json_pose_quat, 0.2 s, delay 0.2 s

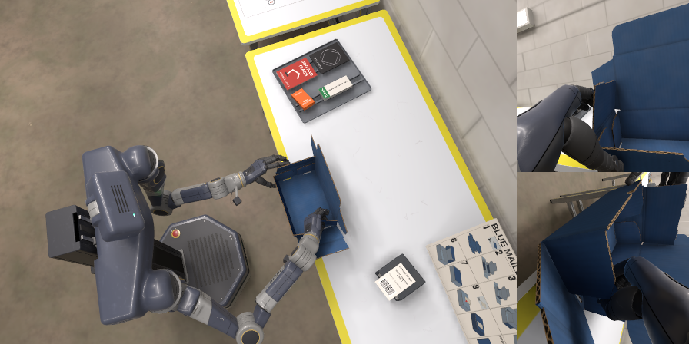R 634 -99 849, 67 1 -74, -7 100 -5, 0, tips 19 57 116, 21 69 124, 3 64 121, -13 81 122, -28 83 109. L 524 121 901, 80 -20 -57, -59 -45 -67, 96, tips 14 7 124, 25 -109 123, 4 -106 125, -12 -107 122, -27 -101 104. Base. Camera 468 -374 2353, -1 34 -94, 96 -25 -10
{"right": {"position": [0.634, -0.099, 0.849], "rotation": [0.360, -0.045, 0.932, -0.012], "gripper": 0.000, "thumb": [0.019, 0.057, 0.116], "index": [0.021, 0.069, 0.124], "middle": [0.003, 0.064, 0.121], "ring": [-0.013, 0.081, 0.122], "little": [-0.028, 0.083, 0.109]}, "left": {"position": [0.524, 0.121, 0.901], "rotation": [0.158, -0.732, 0.498, -0.437], "gripper": 0.096, "thumb": [0.014, 0.007, 0.124], "index": [0.025, -0.109, 0.123], "middle": [0.004, -0.106, 0.125], "ring": [-0.012, -0.107, 0.122], "little": [-0.027, -0.101, 0.104]}, "base": [0.000, 0.000, 0.000]}

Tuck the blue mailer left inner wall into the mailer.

{"right": {"position": [0.634, -0.099, 0.841], "rotation": [0.354, -0.048, 0.934, -0.017], "thumb": [0.022, 0.075, 0.103], "index": [0.021, 0.056, 0.121], "middle": [0.003, 0.059, 0.119]}, "left": {"position": [0.525, 0.121, 0.901], "rotation": [0.159, -0.732, 0.498, -0.437], "gripper": 0.095, "thumb": [0.019, 0.003, 0.126], "index": [0.025, -0.109, 0.124], "middle": [0.004, -0.107, 0.125], "little": [-0.028, -0.104, 0.102]}}
